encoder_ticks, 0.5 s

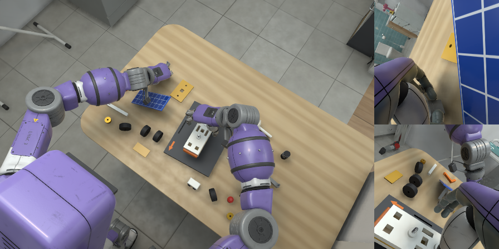R joints 107 22 -81 64 111 -70 -59, 571 -7 132, 0 0 -100, -10 100 0, 77, tips 15 1 124, 23 93 125, 6 93 125, -10 40 66. L joints 98 40 -92 68 49 -39 17, 681 273 12, 16 34 -93, -91 42 0, 10, tips 17 -29 107, 18 -63 108, 7 -45 63, -10 -42 56. Torso joints 429. Base. Camera 271 -150 1058, 28 19 -94, 58 -82 0
3264,2293,1121,2778,3312,1254,1376,77,15,1,124,23,93,125,6,93,125,-10,40,66,3159,2504,1006,2820,2602,1602,2238,10,17,-29,107,18,-63,108,7,-45,63,-10,-42,56,429,0,0,2048

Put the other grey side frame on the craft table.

3252,2288,1122,2768,3308,1256,1361,78,15,0,124,23,93,125,6,93,125,-10,40,67,3153,2498,1007,2816,2587,1603,2247,12,17,-27,107,18,-65,108,7,-45,63,-10,-41,56,429,0,0,2048
